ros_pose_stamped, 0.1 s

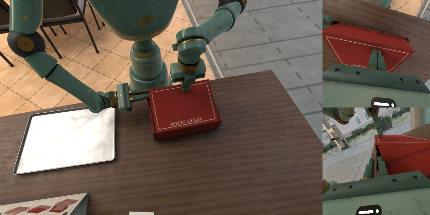R 340 -71 905, 14 99 -1, 98 -14 -16, 13. L 401 71 957, 0 0 -100, 14 99 0, 1. Base. Camera 750 -112 1482, -49 11 -86, 31 95 -5
right_pose: {position: {x: 0.3404, y: -0.0711, z: 0.9046}, orientation: {x: -0.572, y: -0.421, z: -0.491, w: 0.504}}
right_gripper: {position: 0.0131}
left_pose: {position: {x: 0.4009, y: 0.0706, z: 0.9574}, orientation: {x: -0.070, y: -0.998, z: 0.000, w: 0.002}}
left_gripper: {position: 0.0009}
base: {forward: 0.0000, left: 0.0000, turn_left: 0.000}

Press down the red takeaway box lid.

right_pose: {position: {x: 0.3390, y: -0.0850, z: 0.9067}, orientation: {x: -0.571, y: -0.421, z: -0.492, w: 0.504}}
left_pose: {position: {x: 0.4009, y: 0.0707, z: 0.9573}, orientation: {x: -0.070, y: -0.998, z: 0.000, w: 0.002}}
left_gripper: {position: 0.0055}
base: {forward: 0.0001, left: -0.0002, turn_left: 0.000}
